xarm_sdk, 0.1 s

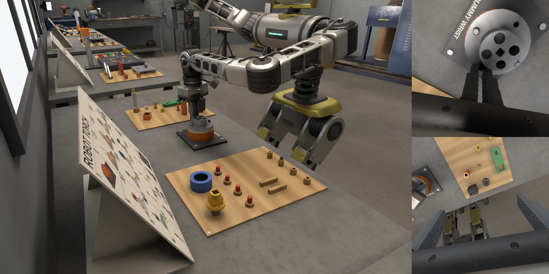R 367 -292 1141, 0 0 -100, -17 -99 0, 110. L 423 -45 851, 0 0 -100, 92 40 0, 8. Base. Camera 814 836 1236, -40 -81 -44, -89 45 -2
right.set_servo_cartesian([367.5, -292.1, 1140.9, 179.8, 0.0, -9.8])
right.set_gripper_position(850)
left.set_servo_cartesian([423.3, -45.1, 851.5, -179.8, 0.1, 113.6])
left.set_gripper_position(59)
base.move(0.0, 0.0, 0.0)

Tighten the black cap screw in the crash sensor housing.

right.set_servo_cartesian([367.5, -292.0, 1140.5, 179.8, 0.0, -9.8])
left.set_servo_cartesian([420.2, -45.2, 851.5, -180.0, 0.1, 84.6])
left.set_gripper_position(0)
base.move(-0.1, 0.1, 0.0)
